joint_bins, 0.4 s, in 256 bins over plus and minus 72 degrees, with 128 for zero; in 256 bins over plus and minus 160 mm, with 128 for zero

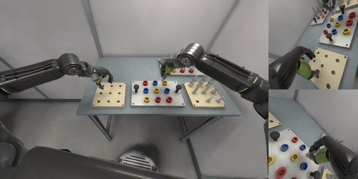R joints 80 34 -76 97 59 -70 41, 559 -82 148, -1 0 -100, 92 38 -1, 4, tips 15 36 124, 24 54 126, 7 56 125, -10 43 56, -22 42 51. L joints 75 72 -77 123 68 -57 30, 448 245 127, 1 -1 -100, -90 43 -1, 46, tips 15 -16 124, 23 -78 126, 7 -77 125, -10 -41 66, -21 -39 59. Torso joints 437. Base. Camera 99 15 550, 62 11 -77, 18 -98 0

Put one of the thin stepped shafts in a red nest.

127 102 124 105 121 132 129 0 128 128 128 128 128 128 128 128 128 128 128 128 128 128 128 128 128 128 128 128 128 128 123 128 128 128 128 128 128 128 128 128 128 128 128 128 128 128 128 128 128 128
